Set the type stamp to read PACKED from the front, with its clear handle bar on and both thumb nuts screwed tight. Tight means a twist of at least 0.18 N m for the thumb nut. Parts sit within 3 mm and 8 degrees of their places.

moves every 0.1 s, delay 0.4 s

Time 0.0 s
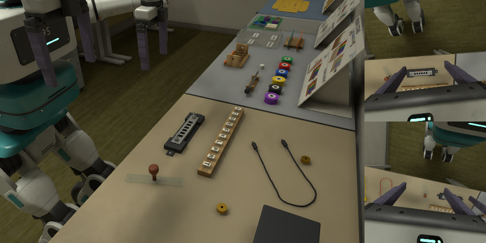C535 R439574404500600500535500594128e402540348 L479596474500600500535500594128e477562541

hold
B505500500
B517500500
B532500500
B545500500
B553500500
B554500500
B548500500
B537500499
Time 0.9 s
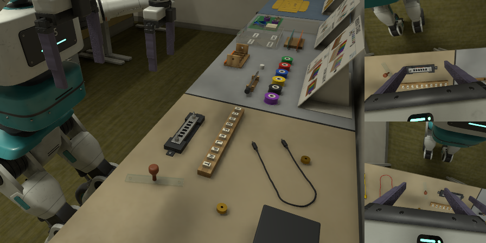C535 R445573402500600500535500594128e409540346 L485596471500600500535500594128e483562539

B523500499
hold
hold
hold
hold
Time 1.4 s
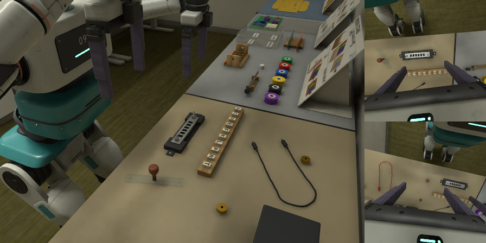C535 R472574392499600500535500594128e434540337 L512597461499600500535500594128e508562529

hold
hold
L500500499500502500492
L501502498500504500484e499495501
L502504495500507500500e499492501
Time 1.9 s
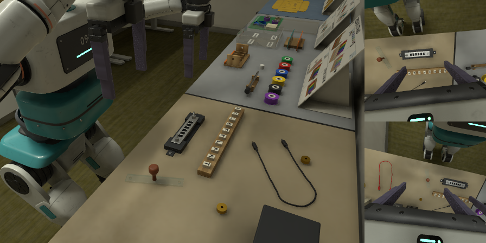C535 R472574392500600500535500594128e435540336 L512596461500600500535500594128e510562529

L502505493500510500475e499491499
L502507491500514500500e499491498
L504509489500516500492e500492496
L504511487500517500500e501493493
L504512485500517500492e501493491
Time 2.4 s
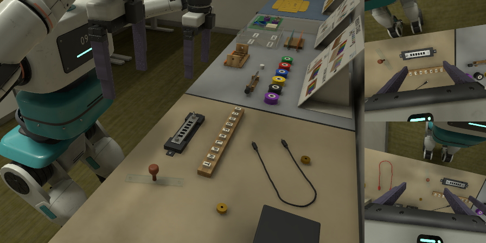C535 R472573392500600500535500594128e435540336 L513597459500600500543500590109e510560529

L505514484500517500500e501494490
L505515483499517500492e501495489
L505515482499517499500
L506515482499517499492
L506516482500516500500
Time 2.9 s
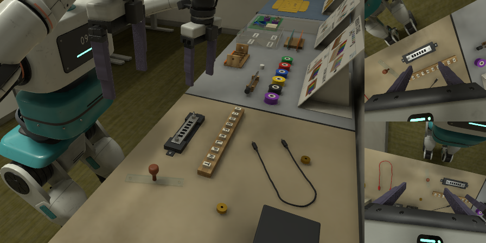C535 R472574392500600500535500594128e435540336 L515603453499600501568500573087e510556525

L506515483500516500491
L505515482500517500500
L505515481499517499492
L506515481499517499500
L506515482500517500492
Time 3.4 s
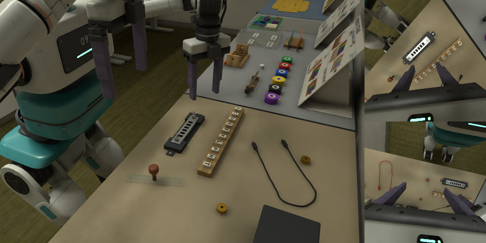C535 R472574392500600500535500594128e435540336 L518612443499600501588500547062e512557517

L505516483500517500500
L505516483499517499492e500504485
L505515482499517499500
L505514482500516500500
L505515483500516500500
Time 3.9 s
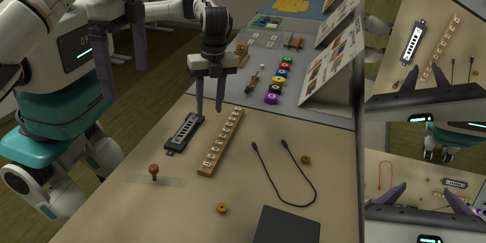C535 R472574392500600500535500594128e435540336 L522620433499600501599501516046e513562507

L505516484499517499500
L504517488499517499500
L503518492500516500503
L501517495500513500500
L501516498499510500500
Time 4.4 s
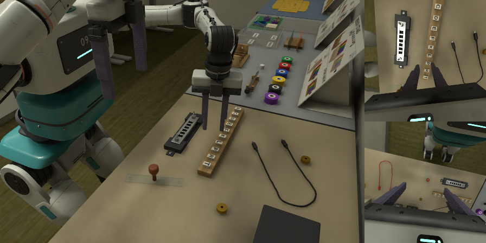C535 R472574392500600500535500594128e435540336 L525629424500600501599500484038e513565498

L501512499499506499500
L501509500500503499497
L500506500500501500500
L500504500
hold
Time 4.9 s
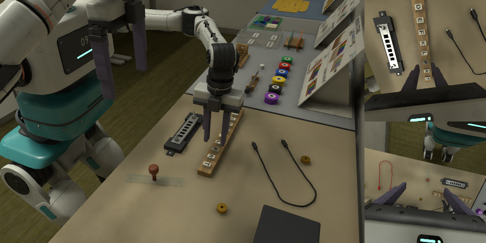C535 R472574392500600500535500594128e435540336 L526638421500600500591500460041e513570494

L500501500500500500505
L500500500500500500515
hold
hold
L500500501500500500494
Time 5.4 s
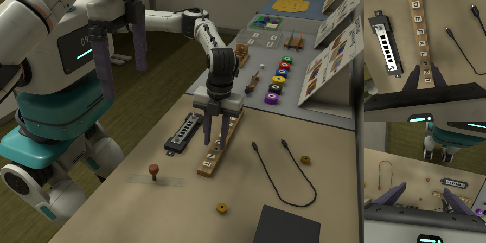C535 R472574392500600500535500594128e435540336 L526640420500600500591500458037e513572494

hold
hold
hold
hold
L501502500
L501505500
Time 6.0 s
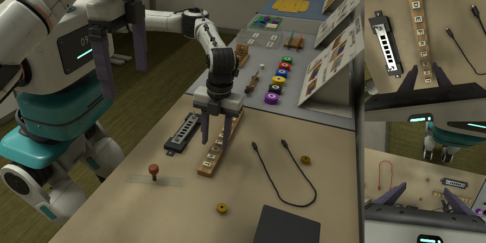C535 R472574392500600500535500594128e435540336 L526640421500600500591500458052e513572494

L500508500
L500510500
L501510499
L501509499
L500507500500500499500e500499499
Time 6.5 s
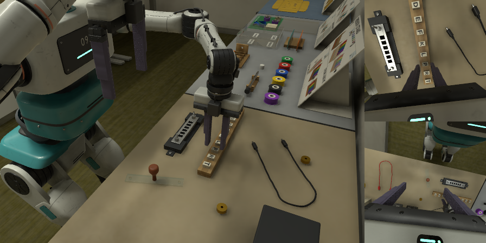C535 R472574392500600500535500594128e435540336 L526641421500600500591500458036e513573494

L500506500
hold
hold
hold
hold
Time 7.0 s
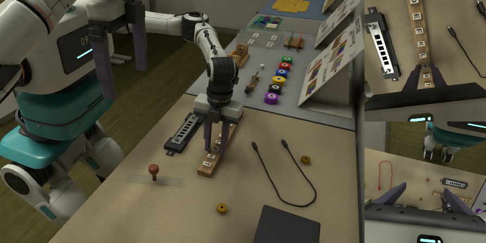C535 R472574392500600500535500594128e435540336 L527646420500600500591500458036e513575494

L500500501500500500496
hold
L500500500
L500500500500500500496
hold
L500500500500500500496
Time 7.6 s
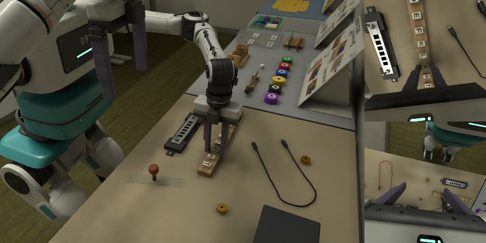C535 R472574392500600500535500594128e435540336 L527647421501600500591499458036e513575494

hold
L500500500501500500496
hold
L500500500500500500496
hold
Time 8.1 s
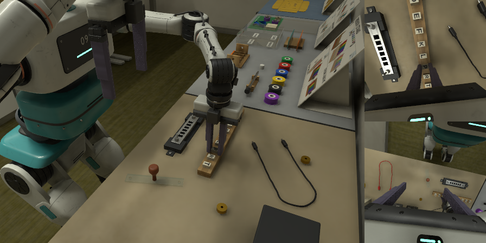C535 R472574392500600500535500594128e435540336 L527647421501600500591499458024e513575494

L500500500500500500496
hold
hold
L500498500
L500496500
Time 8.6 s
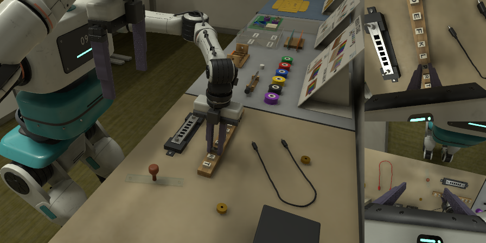C535 R472574392500600500535500594128e435540336 L527647421501600501591500458022e512575494

L500493499
L500489500
L499485501
L498483503
L496485510
L493488517500499501500
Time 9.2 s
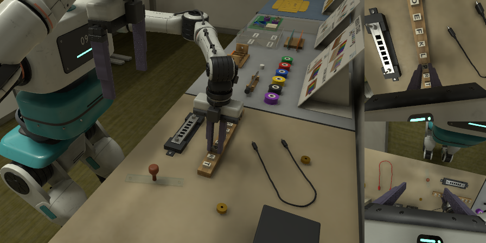C535 R472574392500600500535500594128e435540336 L527646421501600501591499458022e512574493

L491494521
L490498523
L490500523
L490501523
L490501523
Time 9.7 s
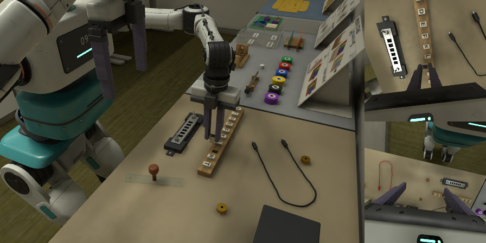C535 R472574392500600500535500594128e435540336 L524637426501600500591499459022e513570498

L490500523e499497523
L489500523
L489501524
L489501524
L489499523
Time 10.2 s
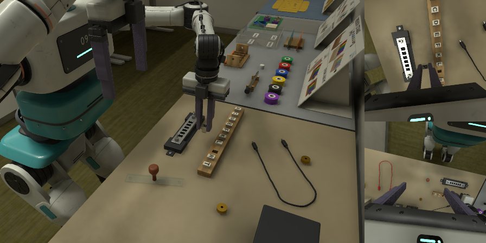C535 R472574392500600500535500594128e435540336 L518637438501600500591499459022e514571512

L489499523
L490500523
L492502520
L494505516
L496509510
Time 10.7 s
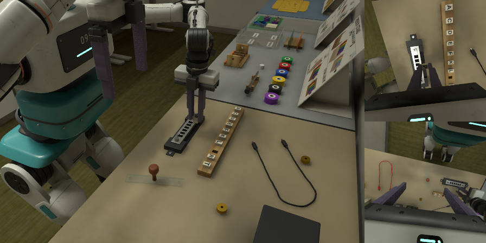C535 R472574392500600500535500594128e435540336 L512637451501600500591499459022e512570525

L498511504
L499509501
L500505500
L500502500
hold
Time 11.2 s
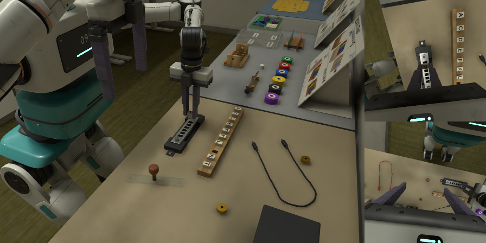C535 R472574392500600500535500594128e435540336 L509639460500600500591500459022e509571534

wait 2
L501502499
L501503499499500500500
L500503500
L500503500
L500503500
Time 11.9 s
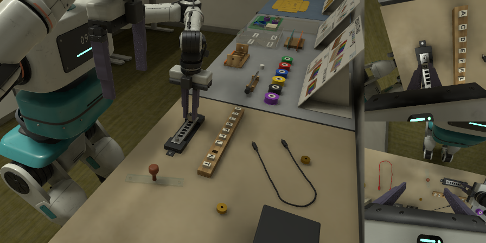C535 R472574392500600500535500594128e435540336 L508642460500600501591500459022e509573534

L500503499
L500503499
L500503500
L500503500
L500503500
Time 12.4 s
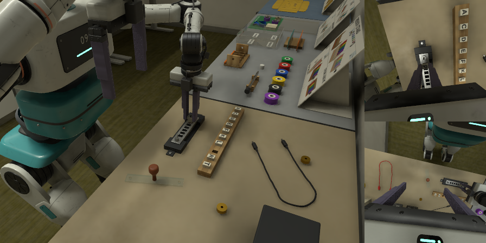C535 R472574392500600500535500594128e435540336 L509644460500600500591500459022e508574535

L500503500
L500503500
L500503500
L500503499
L499503500
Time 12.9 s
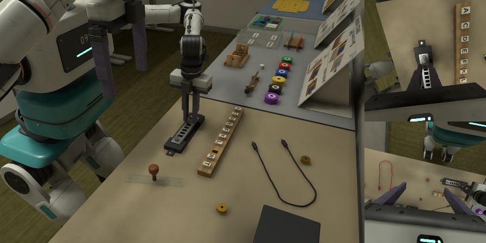C535 R472574392500600500535500594128e435540336 L509646460500600500591500459022e508574534

L499502500
L500501500
hold
hold
L500501500
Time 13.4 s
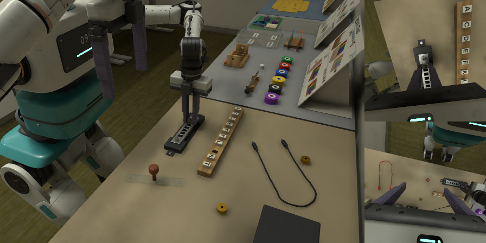C535 R472574392500600500535500594128e435540336 L509647459500600500591500459022e508575534

L500502500500500500515
hold
hold
hold
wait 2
L500498500e500495500
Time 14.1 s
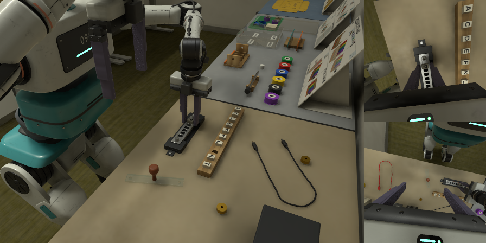C535 R472574392500600500535500594128e435540336 L509648459500600500591500459037e508575534

L500495500
L501491500
L501487501
L501481501
L503478501
L510480504
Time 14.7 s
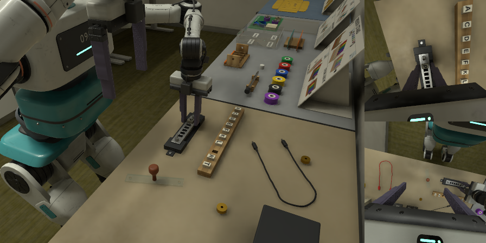C535 R472573392500600500535500594128e435539335 L509647459500600500591500459037e508574534

L519485508
L525492511
L528499512
L529501512
L529501512
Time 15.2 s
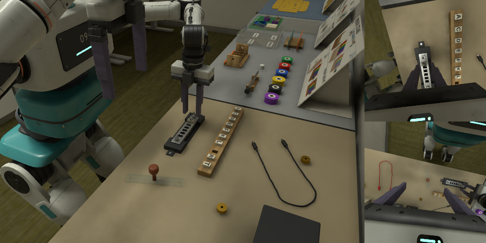C535 R472574392500600500535500594128e435539335 L510638460500600500591500459037e508570535

L529501511
L529501511
L529501511501500499500
L529501511
L528501511
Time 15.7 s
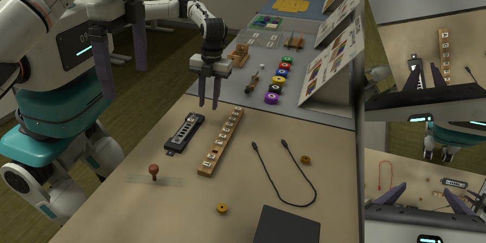C535 R472574392500600500535500594128e435539335 L526635467500600500591500459037e507570539

L528501511
L528503510
L526507510
L517514507
L508519503e500504500
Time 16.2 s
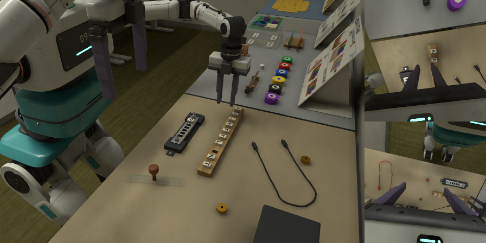C535 R472574392500600500535500594128e435539335 L540636473500600500591500459037e507570539

L503519501
L501514501
L500510501
L500507501
hold
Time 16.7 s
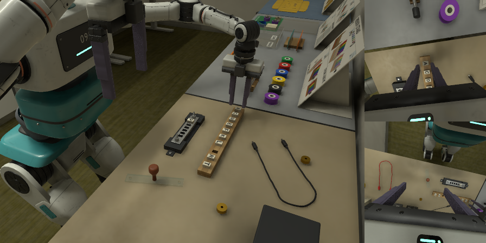C535 R472574392500600500535500594128e435540336 L552642478500600500591500459037e507572537

hold
hold
hold
L500501499500501500496
hold
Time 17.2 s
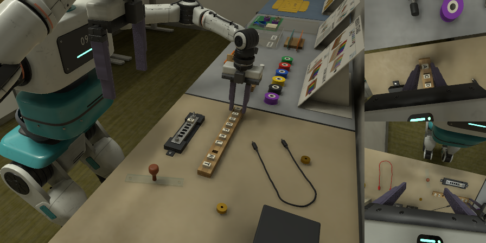C535 R472574392500600500535500594128e435540336 L553647478500600501591500459037e507574537

hold
hold
hold
L500500500500500500496
hold
L500500500500500500496
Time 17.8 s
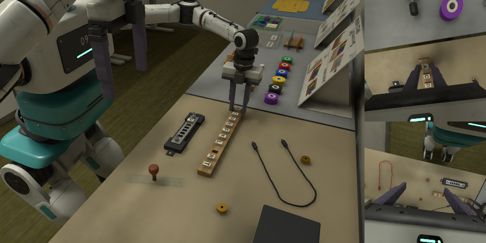C535 R472574392500600500535500594128e435540336 L553647478500600500591500458032e507574537

hold
L500500500500500500496
hold
L500500500500500500496
hold
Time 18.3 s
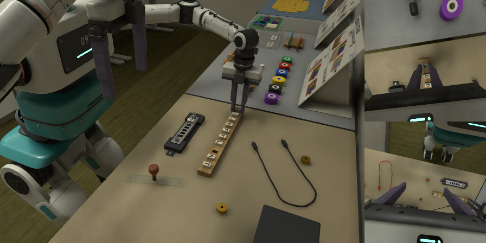C535 R472574392500600500535500594128e435540336 L553647478500600500591500458025e507574537

L500500500500500500496
L500498500
L500496499
L500492499
L500489500
L500484500
L499481499
L493482496
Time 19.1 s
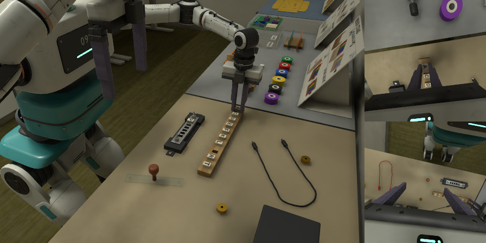C535 R472574392500600500535500594128e435540336 L553646478500600501591500458022e507574537

L486486494
L480492491
L475497489
L473501488e498497503
L473501488
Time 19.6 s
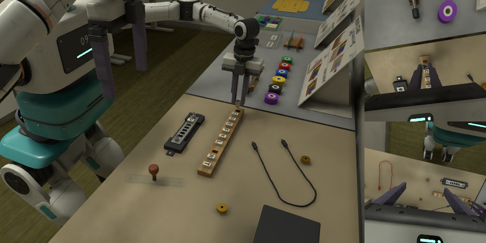C535 R472574392500600500535500594128e435540336 L551638477501600500591500458022e507571537

L474500488
L474500488
L474501488
L474501488
L474501488
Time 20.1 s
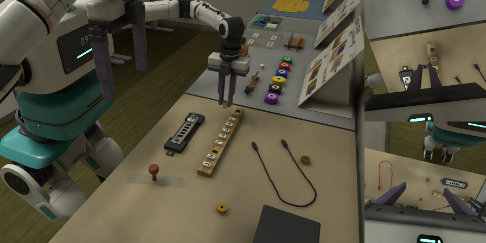C535 R472574392500600500535500594128e435540336 L538636471501600501591499458022e507569538

L474501488
L474500488
L474500489499499501500
L475500489
L477501489500500500500
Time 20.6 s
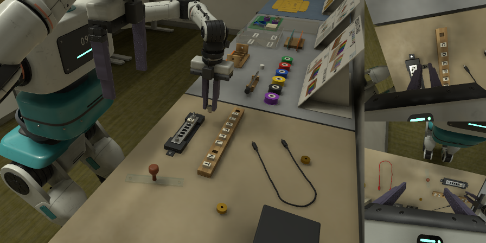C535 R472574392500600500535500594128e435540336 L524636464501600501591499458022e508570537

L481505491
L487510494e502501494
L493512497
L498511499
L500508500
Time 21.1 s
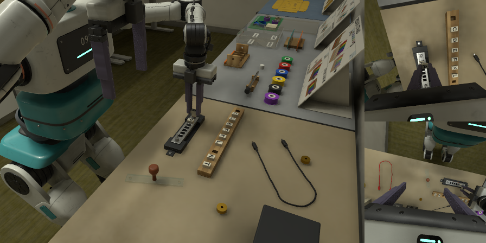C535 R472574392500600500535500594128e435540336 L510636458501600500591499459022e509570532

L501505500
hold
hold
L500500500
hold
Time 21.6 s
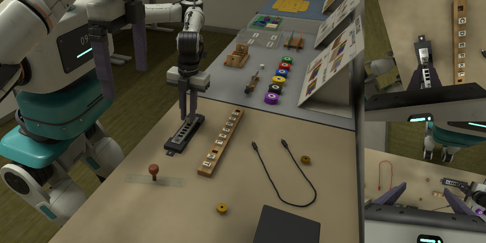C535 R472574392500600500535500594128e435540336 L507642456501600500591500459022e510572530

hold
L500501500
L500502500
L500503500
L500503500
L500503500
L500503500
L500504500
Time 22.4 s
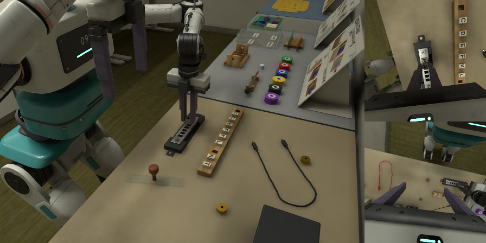C535 R472574392500600500535500594128e435540336 L507643456501600500591499459022e510572530

L499504500
L499503500
L500503500
L500503500
L500504500
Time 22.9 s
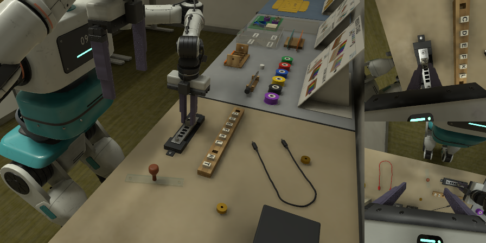C535 R472574392500600500535500594128e435540336 L507645456501600500591499459022e510573530

L500504500
L500503500
hold
hold
L500500500
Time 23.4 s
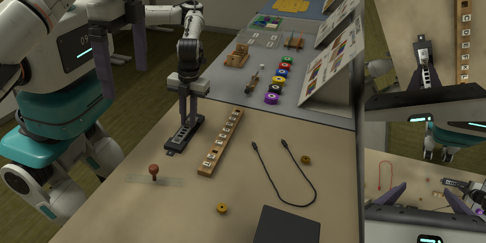C535 R472574392500600500535500594128e435540336 L507647456501600500591499459022e510574530

hold
hold
hold
L500500500500500500515
hold
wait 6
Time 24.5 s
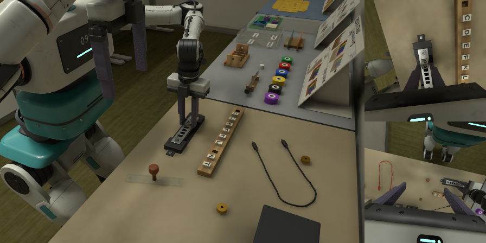C535 R472574392500600500535500594128e435540336 L507647456501600500591499459037e510574530

hold
L500498500
L499493500
L499487500
L500482500
L503480501
L511482503
L518486507500500501500
L524493509
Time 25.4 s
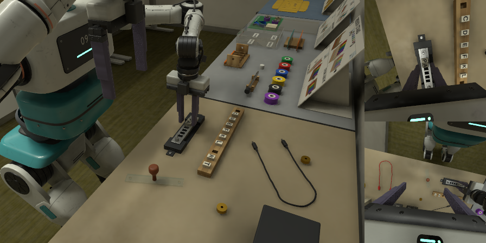C535 R472574392500600500535500594128e435540336 L506644456501600500591499459037e510573530

L526498509
L527501509
L528501509
L529501509
L529500508
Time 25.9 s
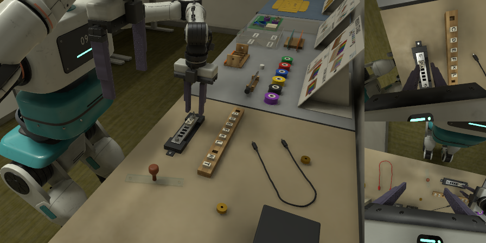C535 R472574392500600500535500594128e435540336 L514636458500600500591500458037e509570533

L529500508
L528501508e501497500
L528502509
L528502509
L527505509
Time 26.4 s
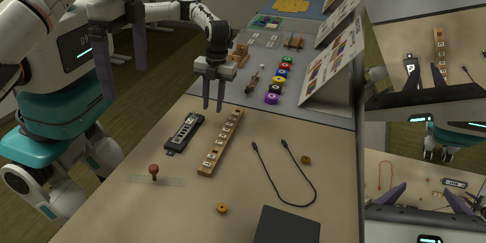C535 R472574392500600500535500594128e435540336 L529636463500600500591500458037e508570535

L524508508
L515515505
L507520502
L502518500
L500514499
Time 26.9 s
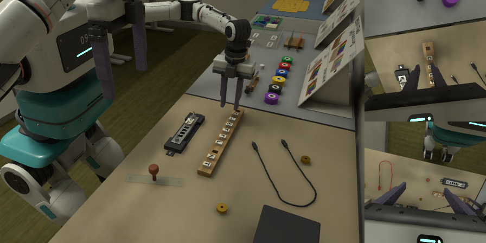C535 R472574392500600500535500594128e435540336 L544637469499600500591500458037e509570534

L499510500
L500506500
hold
hold
hold
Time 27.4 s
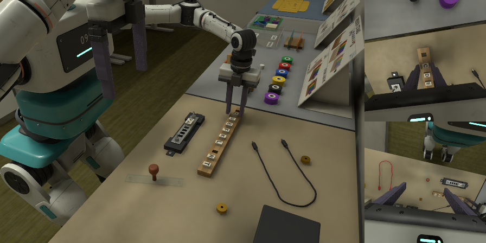C535 R472574392500600500535500594128e435540336 L549646470500600500591500458037e509574533

L500499500500500500496
L501498499
hold
hold
L500500500500500500496
hold
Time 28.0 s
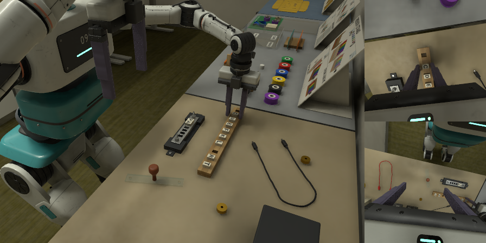C535 R472574392500600500535500594128e435540336 L549647470500600500591500458037e509575533

L500500500500500500496
hold
L500500500500500500496
hold
L500500500500500500496
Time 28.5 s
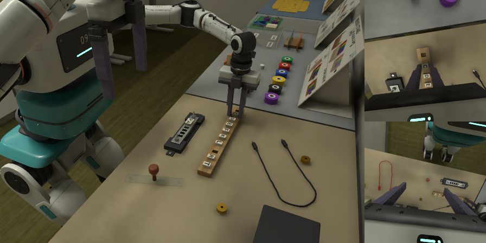C535 R472574392500600500535500594128e435540336 L549647469500600500591500459024e509575533

hold
L500500500500500500496
hold
L500499500
L500496500
L501491500
L501487501
L500483501
L498480499e501488500
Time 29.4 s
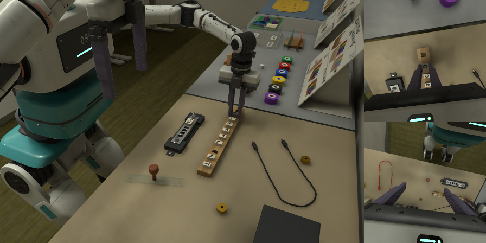C535 R472574392500600500535500594128e435540336 L549647469500600500591500459022e509575533

L490483495
L481488492
L475494491
L473499490
L473501490
